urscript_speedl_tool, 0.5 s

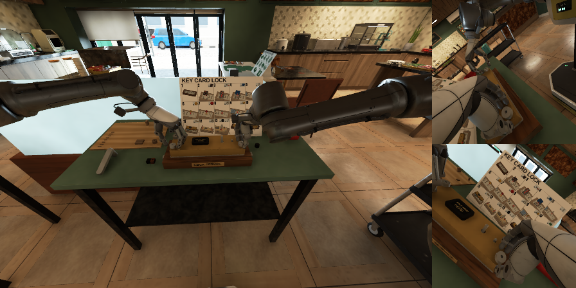R 102 343 455, 1 100 0, -16 0 99, 33, tips 14 26 134, 26 74 135, 7 75 135, -11 45 66. L -171 344 444, -2 100 0, -100 -2 7, 35, tips 14 -25 134, 26 -77 135, 7 -76 135, -11 -43 67. Base. Camera 443, 0 62 79, 100 0 0

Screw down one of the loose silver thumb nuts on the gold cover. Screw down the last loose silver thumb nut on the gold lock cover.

speedl(in_tool([-0.002, 0.001, 0.000, 0.01, -0.02, -1.70]), a=5) # right
rq_move(175) # right
set_thumb([0.000, 0.000, 0.000]) # right
set_index([0.000, 0.000, 0.000]) # right
set_middle([0.000, 0.000, 0.000]) # right
set_ring([0.000, -0.003, 0.006]) # right
speedl(in_tool([0.000, 0.001, 0.002, -0.01, 0.01, -1.68]), a=5) # left
rq_move(173) # left
set_thumb([0.000, 0.000, 0.000]) # left
set_index([0.000, 0.000, 0.000]) # left
set_middle([0.000, 0.000, 0.000]) # left
set_ring([0.000, 0.000, 0.004]) # left
set_base([0.000, 0.000, 0.000])
